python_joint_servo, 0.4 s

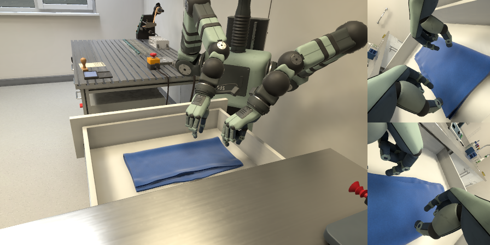R joints 155 -12 38 105 34 -16 27, 501 -7 839, 0 0 -100, 99 -15 0, 14, tips 13 21 104, 13 57 105, 5 37 61, -9 34 55. L joints 141 33 43 108 26 -18 -55, 511 105 840, -1 -1 -100, -68 73 0, 13, tips 13 -21 104, 13 -57 104, 6 -37 61, -8 -34 55. Torso joints 508. Camera 1155 200 1221, -83 -32 -45, -38 92 4
right.servo_j([2.700, -0.204, 0.671, 1.840, 0.596, -0.277, 0.474])
right.gripper.move(0.014)
right.move_thumb(0.013, 0.021, 0.104)
right.move_index(0.013, 0.057, 0.105)
right.move_middle(0.005, 0.037, 0.061)
right.move_ring(-0.009, 0.034, 0.055)
left.servo_j([2.465, 0.579, 0.745, 1.880, 0.461, -0.313, -0.954])
left.gripper.move(0.013)
left.move_thumb(0.013, -0.021, 0.104)
left.move_index(0.013, -0.057, 0.104)
left.move_middle(0.006, -0.037, 0.061)
left.move_ring(-0.008, -0.034, 0.055)
torso.move(0.508)

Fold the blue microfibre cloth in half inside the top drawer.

right.servo_j([2.655, -0.239, 0.965, 1.887, 0.952, -0.317, 0.721])
right.gripper.move(0.018)
right.move_thumb(0.013, 0.018, 0.104)
right.move_index(0.013, 0.061, 0.105)
right.move_middle(0.005, 0.037, 0.062)
right.move_ring(-0.008, 0.034, 0.056)
left.servo_j([2.376, 0.562, 0.708, 1.716, 0.331, -0.581, -1.304])
left.gripper.move(0.018)
left.move_thumb(0.012, -0.018, 0.105)
left.move_index(0.012, -0.061, 0.105)
left.move_middle(0.006, -0.037, 0.062)
left.move_ring(-0.008, -0.034, 0.056)
torso.move(0.509)
